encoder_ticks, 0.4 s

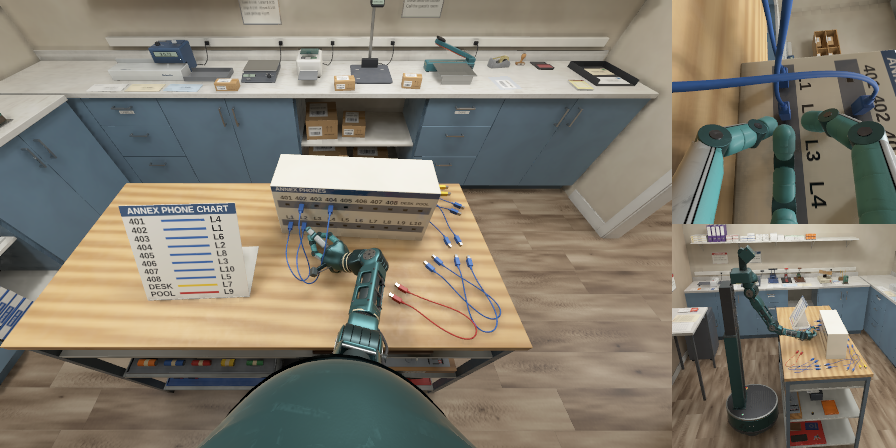R joints 14 24 58 59 -78 -50, 641 75 63, 76 65 -1, 38 -43 82, 20, tips 0 -16 153, 24 14 152, 10 -6 134. Torso joints 759. Base. Head 0 50. Camera 107 0 749, 64 0 -77, 0 -100 0
2212,2322,2704,2714,1161,1485,20,0,-16,153,24,14,152,10,-6,134,759,0,0,2048,2048,2617

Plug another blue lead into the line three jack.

2317,2347,2671,2708,1078,1421,20,0,-16,152,23,14,152,10,-6,133,759,0,0,2048,2049,2617
